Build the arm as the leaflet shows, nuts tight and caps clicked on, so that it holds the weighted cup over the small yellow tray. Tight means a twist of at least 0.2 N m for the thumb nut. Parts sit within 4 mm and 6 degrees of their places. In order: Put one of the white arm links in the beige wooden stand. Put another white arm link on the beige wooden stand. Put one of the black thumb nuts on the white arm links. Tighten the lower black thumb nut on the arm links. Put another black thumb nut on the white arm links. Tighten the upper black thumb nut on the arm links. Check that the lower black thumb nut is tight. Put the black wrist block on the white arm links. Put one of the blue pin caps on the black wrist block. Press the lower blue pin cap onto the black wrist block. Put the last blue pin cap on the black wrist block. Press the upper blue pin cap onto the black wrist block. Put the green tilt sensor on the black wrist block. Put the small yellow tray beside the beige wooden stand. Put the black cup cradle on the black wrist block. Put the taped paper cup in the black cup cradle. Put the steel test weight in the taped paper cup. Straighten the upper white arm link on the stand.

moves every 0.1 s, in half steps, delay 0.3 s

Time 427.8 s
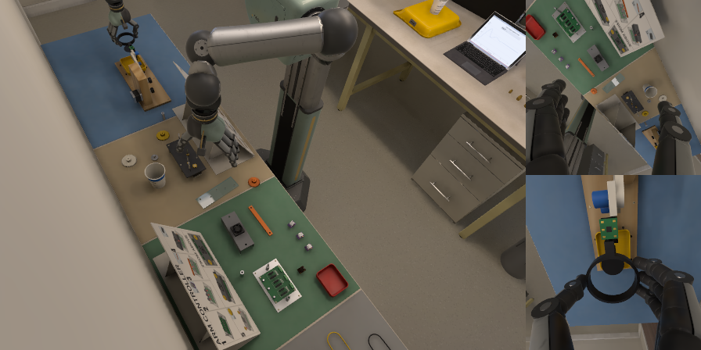C558 R364781601501600500417501444070t500454645i523535646m500542647r477537647e426684632 L481700391500600500400500509126t500576645i523426647m500426647r477426647e551622421

hold
R502498498500500502500
R502500498498498502500
R504500498
R504500498
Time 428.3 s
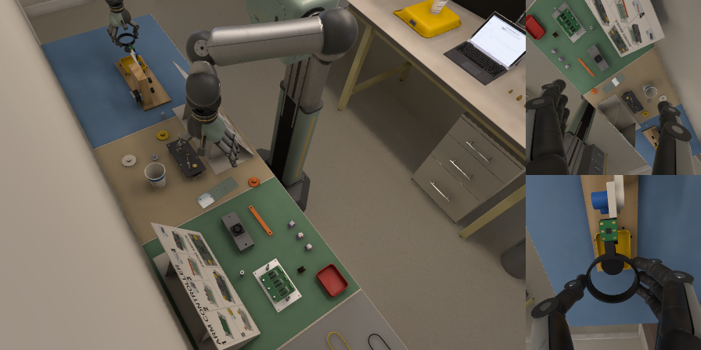C558 R364781601501600500417501444070t500454645i523535646m500542647r477537647e426685631 L481700391500600500400500509126t500576645i523426647m500426647r477426647e551622421

R504502498
R504504500
R504504500
R504506500
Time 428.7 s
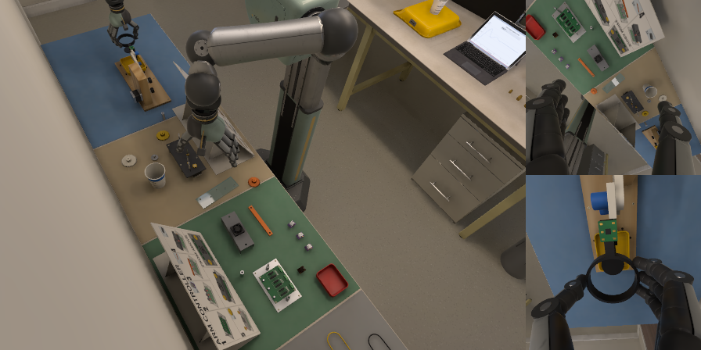C558 R364782600500600499418500443070t500454645i523535646m500542647r477537647e426685632 L481700391500600500400500509126t500576645i523426647m500426647r477426647e551622421

R504508498
R504508498
R504496498
hold
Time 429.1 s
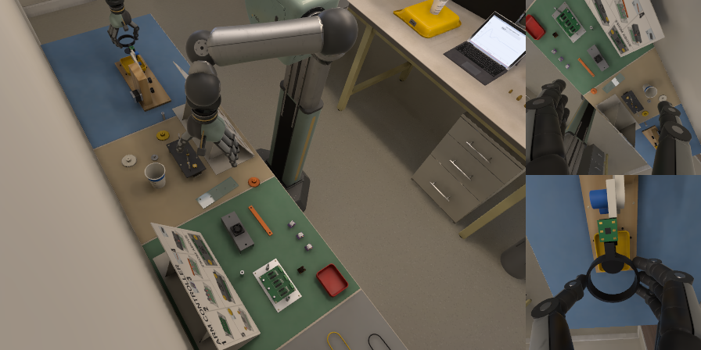C558 R364783601500600499417500444070t500454645i523535646m500542646r477538647e426685632 L481700391500600500400500509126t500576645i523426647m500426647r477426647e551622421

hold
hold
hold
hold
